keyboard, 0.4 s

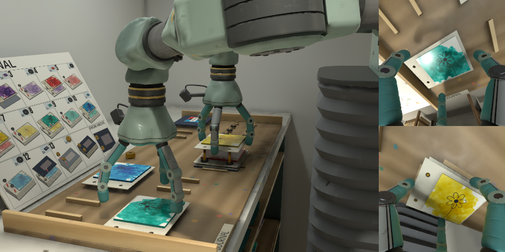R 78 263 948, 0 100 0, 33 0 95, 115, tips 0 -64 148, 58 32 147, -57 32 147. L -69 266 644, -1 100 -1, 31 2 95, 130, tips 0 73 147, 63 -36 147, -63 -36 147. Base. Camera 325, 0 23 97, 100 0 0

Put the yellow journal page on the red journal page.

R> f12 x15
